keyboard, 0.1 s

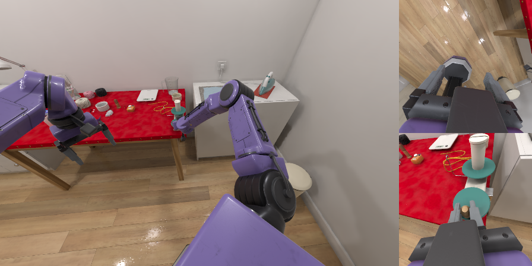R -148 572 692, -36 55 76, 90 0 43, 22. L -347 352 281, 0 100 0, 64 0 77, 94. Camera 1396, 0 69 72, 100 0 0

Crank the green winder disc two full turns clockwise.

R> a2 x3
